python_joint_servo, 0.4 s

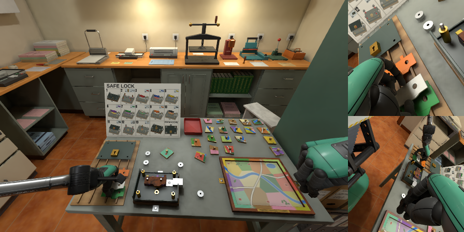R joints 5 59 18 129 107 -102 -49, 296 -260 1082, 0 0 -100, -3 100 0, 0, tips 15 59 118, 22 44 122, 5 40 120, -10 42 57, -21 42 51. L joints 66 76 -103 121 24 -50 82, 382 284 821, -9 -1 -100, -99 -13 9, 16, tips 18 -25 107, 17 -67 108, 6 -45 64, -10 -42 57, -22 -42 52. Torso joints 325. Base. Head 6 34. Camera 111 10 1397, 80 9 -60, 11 -99 -1
right.servo_j([0.080, 1.022, 0.309, 2.245, 1.867, -1.780, -0.855])
right.gripper.move(0.000)
right.move_thumb(0.015, 0.059, 0.118)
right.move_index(0.022, 0.044, 0.122)
right.move_middle(0.005, 0.040, 0.120)
right.move_ring(-0.010, 0.042, 0.057)
right.move_little(-0.021, 0.042, 0.051)
left.servo_j([1.144, 1.332, -1.800, 2.119, 0.426, -0.880, 1.434])
left.gripper.move(0.016)
left.move_thumb(0.018, -0.025, 0.107)
left.move_index(0.017, -0.067, 0.108)
left.move_middle(0.006, -0.045, 0.064)
left.move_ring(-0.010, -0.042, 0.057)
left.move_little(-0.022, -0.042, 0.052)
torso.move(0.325)
base.move(0.000, 0.000, 0.000)
head.move(0.110, 0.591)

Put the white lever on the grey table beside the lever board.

right.servo_j([0.079, 1.021, 0.310, 2.246, 1.867, -1.780, -0.855])
right.move_thumb(0.017, 0.064, 0.116)
right.move_index(0.021, 0.040, 0.121)
right.move_middle(0.005, 0.041, 0.120)
left.servo_j([1.134, 1.403, -1.799, 2.137, 0.402, -0.831, 1.420])
left.gripper.move(0.001)
left.move_thumb(0.017, -0.026, 0.106)
left.move_index(0.018, -0.062, 0.105)
left.move_middle(0.006, -0.045, 0.065)
left.move_ring(-0.011, -0.043, 0.057)
left.move_little(-0.021, -0.042, 0.052)
